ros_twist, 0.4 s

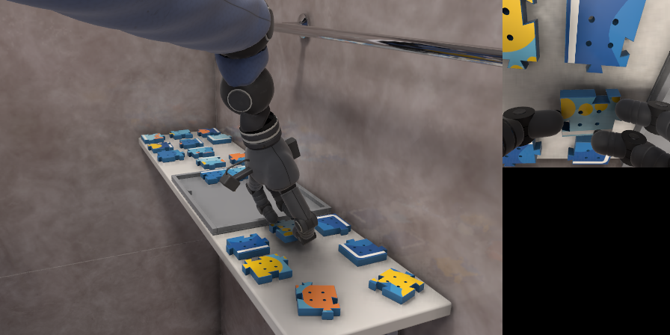R 747 -390 31, 35 11 -93, -7 99 9, 35, tips 0 -32 159, 15 36 162, -15 16 157. Base. Camera 393 -1073 403, 36 87 -33, 92 -38 0

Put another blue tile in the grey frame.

twist: {linear: {x: 0.000, y: 0.001, z: 0.016}, angular: {x: 0.00, y: 0.00, z: 0.00}}
gripper: {position: 0.021}
thumb: {thumb_x: 0.000, thumb_y: 0.000, thumb_z: 0.000}
index: {index_x: 0.000, index_y: 0.000, index_z: 0.000}
middle: {middle_x: 0.000, middle_y: 0.000, middle_z: 0.000}
cmd_vel: {linear: {x: 0.000, y: 0.000}, angular: {z: 0.000}}
